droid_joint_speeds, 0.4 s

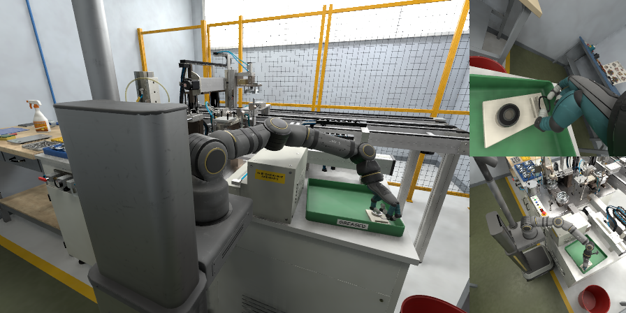R joints 21 83 -63 52 29 62 79, 368 -479 38, 0 0 -100, -68 -73 0, 13, tips 14 21 90, 14 57 92, 5 37 56. Torso joints 595. Base. Camera -389 -298 470, 85 40 -34, 42 -91 0

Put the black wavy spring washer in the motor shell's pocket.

[-0.35, -0.40, -0.06, 0.38, -0.11, -0.03, -0.29, 0.87, 0.000, 0.000, 0.000, -0.003, 0.003, 0.000, 0.000, 0.000, 0.000, 0.000, 0.000, 0.000, 0.000]
